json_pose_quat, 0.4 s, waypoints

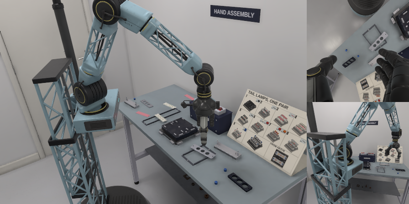R 610 -261 243, 0 0 -100, 25 97 0, 119, tips 0 -75 176, 30 68 178, 0 68 178, -30 68 178. Base. Camera 405 -1268 936, -1 89 -46, 99 -4 -10
{"arm": {"position": [0.610, -0.261, 0.243], "rotation": [0.000, 0.127, 0.992, 0.002], "gripper": 0.119, "thumb": [0.000, -0.075, 0.176], "index": [0.030, 0.068, 0.178], "middle": [0.000, 0.068, 0.178], "ring": [-0.030, 0.068, 0.178]}, "base": [0.000, 0.000, 0.000]}

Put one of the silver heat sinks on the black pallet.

{"arm": {"position": [0.641, -0.222, 0.203], "rotation": [0.003, 0.217, 0.976, 0.003], "gripper": 0.091, "thumb": [0.000, -0.062, 0.176], "index": [0.030, 0.049, 0.178], "middle": [0.000, 0.049, 0.178], "ring": [-0.030, 0.049, 0.178]}}
